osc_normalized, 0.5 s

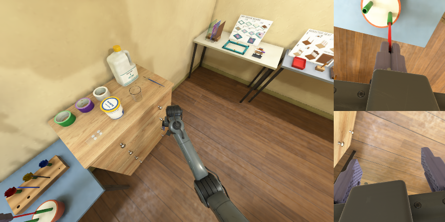R 545 0 904, 0 0 -100, 0 -100 0, 94. L 70 589 1032, -1 -1 -100, 88 -48 0, 5. Base. Camera 230 6 1594, 55 5 -83, 9 -100 0

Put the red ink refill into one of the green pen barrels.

[0.000, 0.000, 0.000, 0.000, 0.000, 0.000, -1.00, -0.002, 0.002, -0.503, 0.000, 0.000, 0.000, 1.00, 0.000, 0.000, 0.000]
